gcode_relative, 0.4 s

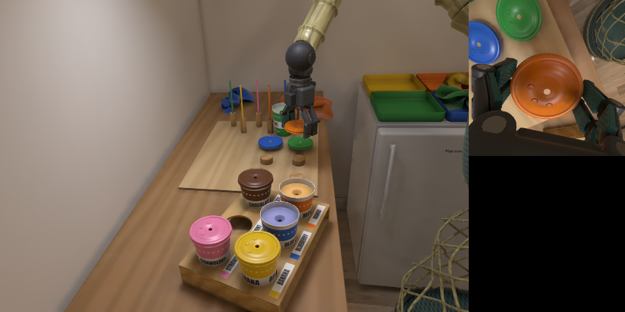R 616 -182 942, 0 0 -100, -71 71 0, 93. Camera 555 854 1438, 23 -84 -49, -97 -22 -8

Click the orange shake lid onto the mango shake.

G91 G1 X-2.6 Y47.4 Z58.8 A0.0 B-0.2 C-2.7 S82.8
